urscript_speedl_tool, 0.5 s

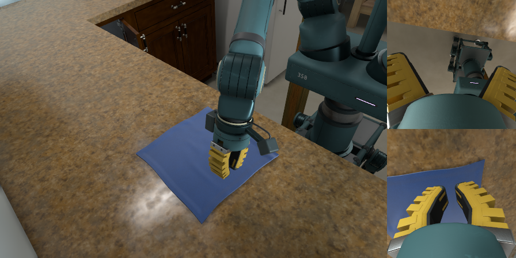R 30 459 340, -13 97 -21, -68 -24 -69, 14. L 396 322 309, 0 100 0, -69 0 72, 87. Camera 550, -6 71 70, 100 9 0

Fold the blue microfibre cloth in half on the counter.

speedl(in_tool([0.022, -0.201, -0.047, 0.21, -0.08, 0.10]), a=5) # right
rq_move(150) # right
speedl(in_tool([0.000, 0.000, 0.000, 0.00, 0.00, 0.00]), a=5) # left
rq_move(1) # left
